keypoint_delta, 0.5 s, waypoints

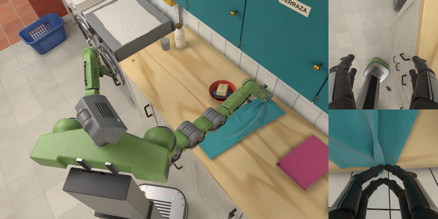R 452 1345 944, 55 78 28, -48 2 88, 1, tips 18 -6 147, 18 11 148, -18 5 148, -18 -6 147. L -550 1221 1057, 0 100 0, 90 0 44, 126, tips 18 74 147, 18 -74 147, -18 -74 147, -18 74 147. Camera 1395, -11 83 55, 99 14 0

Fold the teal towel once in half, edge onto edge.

R498500501499499504503499497t500495498i500501497m500504498r500496497 L499500500502500499501501501
